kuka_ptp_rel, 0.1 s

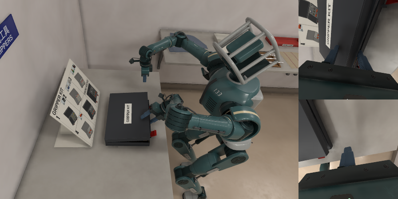R joints 93 53 -90 100 -85 95 -135, 459 -259 112, -5 0 -100, 5 -100 0, 0. L joints 110 12 -121 123 52 -76 34, 438 35 74, 67 3 -74, -74 -3 -67, 55. Torso joints 317. Base. Camera 500 790 999, -6 -70 -71, -100 -1 9

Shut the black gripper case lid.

R: GRIP(0.4)
L: PTP_REL {A1 -0.31, A2 -0.12, A3 -0.19, A4 -0.03, A5 -0.36, A6 -0.06, A7 0.25}
L: GRIP(54.3)
